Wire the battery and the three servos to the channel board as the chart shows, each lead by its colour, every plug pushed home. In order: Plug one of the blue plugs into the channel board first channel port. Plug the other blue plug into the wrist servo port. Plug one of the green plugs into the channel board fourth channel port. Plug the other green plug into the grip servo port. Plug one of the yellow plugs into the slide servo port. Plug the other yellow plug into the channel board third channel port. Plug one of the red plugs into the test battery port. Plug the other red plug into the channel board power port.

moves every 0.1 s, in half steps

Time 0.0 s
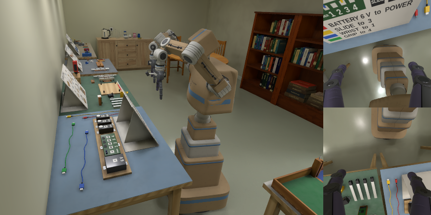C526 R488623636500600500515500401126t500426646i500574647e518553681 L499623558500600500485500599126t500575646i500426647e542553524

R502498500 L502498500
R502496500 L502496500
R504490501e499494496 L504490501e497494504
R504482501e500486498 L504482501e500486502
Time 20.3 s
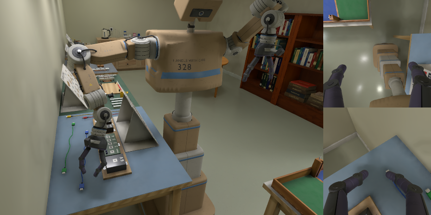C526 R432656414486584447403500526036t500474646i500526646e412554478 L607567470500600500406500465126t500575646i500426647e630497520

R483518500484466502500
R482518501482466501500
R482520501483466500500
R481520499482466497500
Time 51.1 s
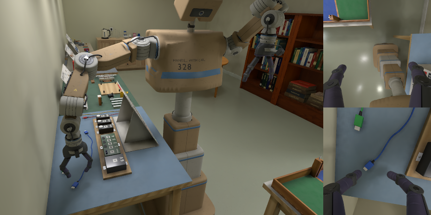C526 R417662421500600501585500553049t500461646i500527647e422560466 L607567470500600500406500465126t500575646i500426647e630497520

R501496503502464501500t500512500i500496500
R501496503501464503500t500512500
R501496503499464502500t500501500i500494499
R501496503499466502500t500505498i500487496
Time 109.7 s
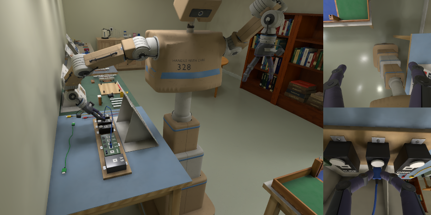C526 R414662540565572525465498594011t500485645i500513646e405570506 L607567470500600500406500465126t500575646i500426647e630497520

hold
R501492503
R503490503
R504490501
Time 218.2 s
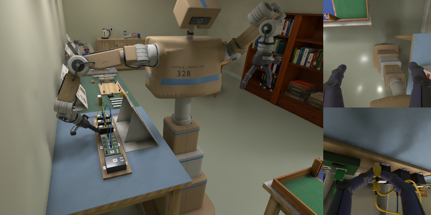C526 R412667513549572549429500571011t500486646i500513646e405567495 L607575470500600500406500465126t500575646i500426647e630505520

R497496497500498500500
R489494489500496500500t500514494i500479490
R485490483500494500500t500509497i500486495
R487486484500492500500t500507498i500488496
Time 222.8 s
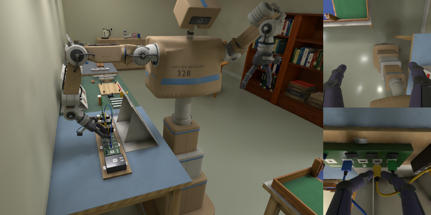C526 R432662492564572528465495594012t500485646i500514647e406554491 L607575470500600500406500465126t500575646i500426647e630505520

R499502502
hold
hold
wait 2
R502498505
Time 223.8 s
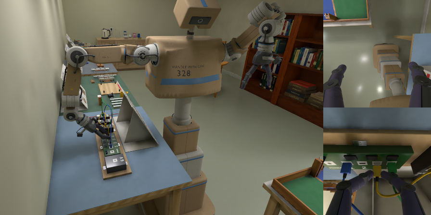C526 R432663493564571528465495594012t500485646i500514646e406556490 L607575470500600500406500465126t500575646i500426647e630505520

R501502503
R501504503t500509496i500487495
Rt500511496i500484494
Rt500513494i500482492
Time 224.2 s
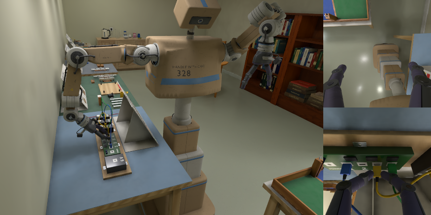C526 R431664492564571528465495594011t500486646i500514646e406556490 L607575470500600500406500465126t500575646i500426647e630505520

Rt500514494i500479491
Rt500516493i500477489
Rt500517492i500475488
R502502505
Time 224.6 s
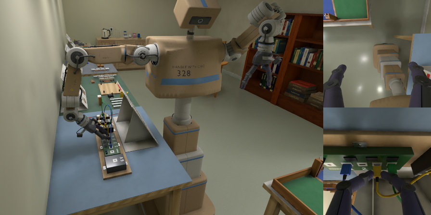C526 R431664492564571528465495594011t500486646i500513646e406556490 L607575470500600500406500465126t500575646i500426647e630505520

hold
hold
R501500503t500513495i500481492
R501496503t500504499i500493498
R499492502t500499500i500501500
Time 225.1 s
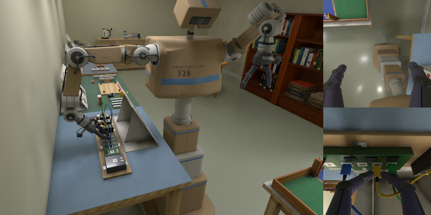C526 R431664492564572528465495594012t500485646i500514646e406556490 L607575470500600500406500465126t500575646i500426647e630505520

R500488500t500497500i500503500
R501484503
R503480503
R502482505
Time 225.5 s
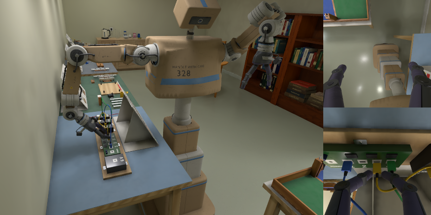C526 R431661492564572528465495594017t500483646i500517646e406554491 L607575470500600500406500465126t500575646i500426647e630505520

R503484503i500501500
Rt500499500
R501494503
Ri500501500
hold
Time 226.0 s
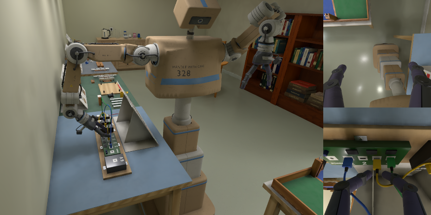C526 R431660493564572528465495594019t500482646i500518646e406552491 L607575470500600500406500465126t500575646i500426647e630505520

Rt500505500i500496500
R503498503
R505500504t500505500
Rt500505500i500495500
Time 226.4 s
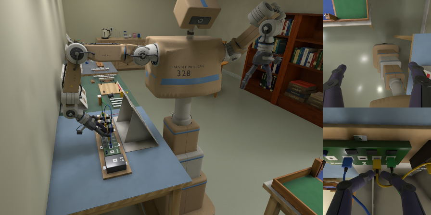C526 R432660493564572528465495594010t500487646i500514646e406552491 L607575470500600500406500465126t500575646i500426647e630505520

R503500503t500501500i500499500
R501502503t500505498i500493497
Rt500501500i500498500
Rt500505499i500493498
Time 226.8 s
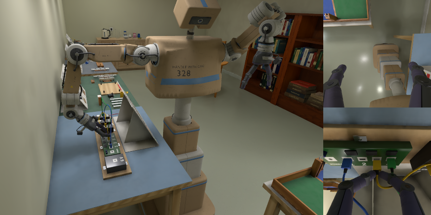C526 R432661493564571528465495594004t500490645i500511646e406553491 L607575470500600500406500465126t500575646i500426647e630505520

Rt500509497i500487495
Rt500510496i500486494
Rt500508497i500487495
Rt500506498i500490496
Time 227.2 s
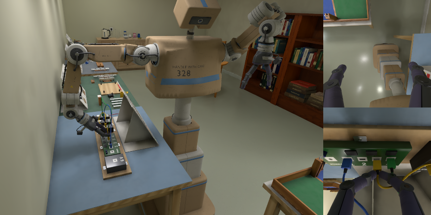C526 R432661493564572528465495594002t500492645i500511646e406553491 L607575470500600500406500465126t500575646i500426647e630505520

R501500503498500499500t500505498i500491496
R499502504494500498500t500504498
R499506504494500498500i500493497
R499508502494500498500t500503499
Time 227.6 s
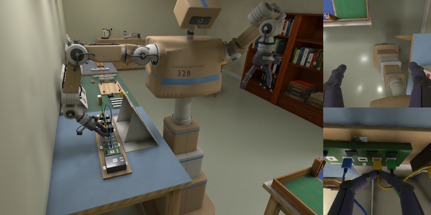C526 R431661493565571526465498594002t500493645i500511646e406553491 L607575470500600500406500465126t500575646i500426647e630505520

R501508503
R500510504t500504499i500490497
R501512503i500489496
R499514502
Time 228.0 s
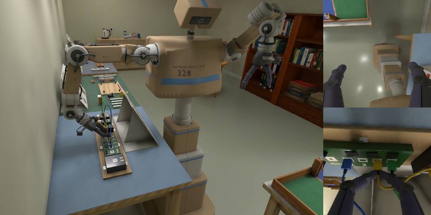C526 R432662493566571526465499594001t500493645i500511646e406554491 L607575470500600500406500465126t500575646i500426647e630505520

Ri500490496
Rt500503499i500492497
hold
Rt500502499i500493497
Ri500494498
R499508502i500493498
Rt500504499i500491497
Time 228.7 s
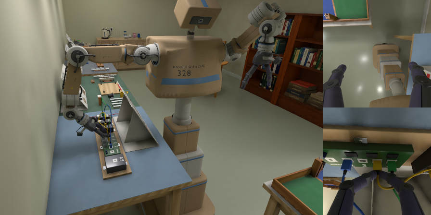C526 R432662493566571526465499594001t500492645i500510646e406555491 L607575470500600500406500465126t500575646i500426647e630505520

R502510501t500506498i500489496
hold
hold
Rt500505498i500490496
hold
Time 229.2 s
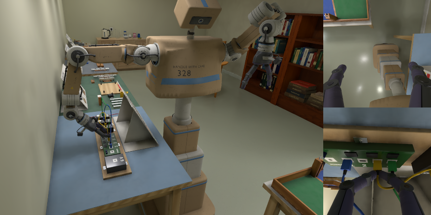C526 R432662493566571526465498594001t500492645i500510646e406555491 L607575470500600500406500465126t500575646i500426647e630505520

hold
R500506500
R501502498
R499500497t500506498i500489496
R499498497
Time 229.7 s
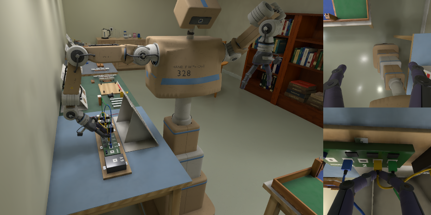C526 R432662493566571526465498594001t500492645i500510646e406555491 L607575470500600500406500465126t500575646i500426647e630505520

R500496500
Rt500505498i500490496
R502496501t500503499i500491497
Rt500502499i500493497
Ri500494498
Rt500501500i500496499
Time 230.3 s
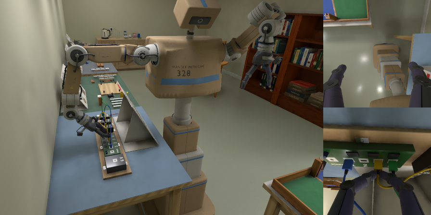C526 R432662492565571526465499594002t500492645i500511647e406554491 L607575470500600500406500465126t500575646i500426647e630505520

hold
Rt500499500i500498499
Rt500496500i500501499
Rt500493500i500503499
Ri500503500
Ri500503500
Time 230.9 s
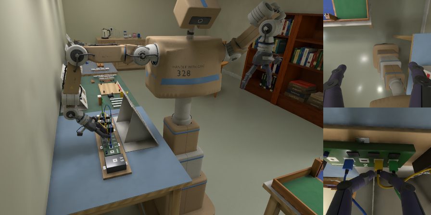C526 R432662492565571525465499594011t500486646i500513646e406554491 L607575470500600500406500465126t500575646i500426647e630505520

R499496504
R491494501i500501500
R482490497499500502500
R471486491499500504500i500499500
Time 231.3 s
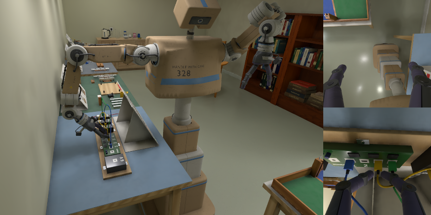C526 R430661492565572525465499594013t500485646i500515647e406554491 L607575470500600500406500465126t500575646i500426647e630505520

R461482484498500506500
R460476482494500509500
R462474483493500512500
R476482490494500509500
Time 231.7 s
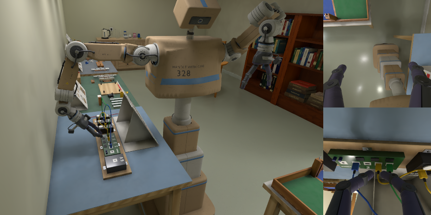C526 R422657488561576523465500594013t500485646i500514647e406549491 L607575470500600500406500465126t500575646i500426647e630505520

hold
R501496503
hold
R501496503
R499488504e501492496 L500488504e494492500
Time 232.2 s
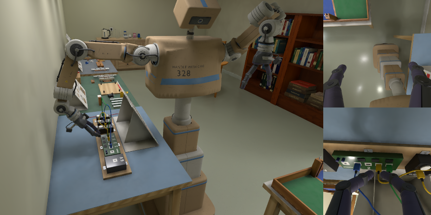C526 R420656487560577522465500594013t500485646i500514647e406548492 L607575470500600500406500465126t500575646i500426647e630505520

R499472504e503474493 L500470504e494474500
R500456504e504458489 L501454503e494458500
R501448503e504450489 L503448503e494452498
R501452503e504454491 L503454503e494456498
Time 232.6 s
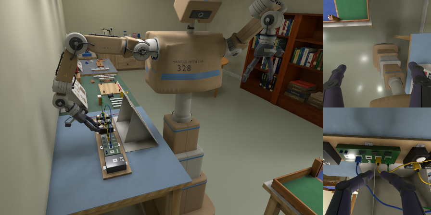C526 R420648487560577522465500594013t500485646i500514647e407541490 L607566470500600500406500465126t500575646i500426647e629498520

R502460501e503462493 L501462503e497462497
R501478503 L501480503
hold
L502498505
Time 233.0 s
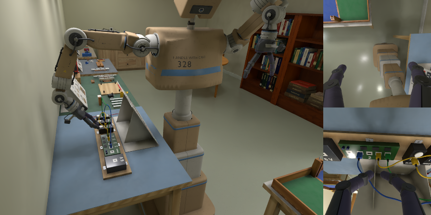C526 R420645487560577522465500594013t500485646i500514647e407536489 L607563469500600500406500465126t500575646i500426647e629493520

hold
hold
R482490508496510511500t500496500i500504500
R463484513493520519500t500495500i500505500
R450478517492528525500
